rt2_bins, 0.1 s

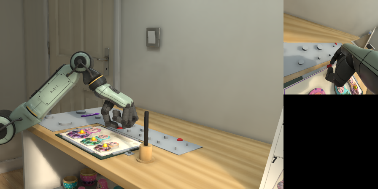R 460 -519 826, 1 -2 -100, 33 -94 2, 4, tips 22 39 128, 24 71 130, 8 52 82, -13 49 73. Camera -414 -1090 1140, 86 48 -18, 49 -87 3

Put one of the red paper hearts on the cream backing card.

0 125 134 128 128 128 124 252 128 128 128 128 128 128 128 128 128 128 128 128
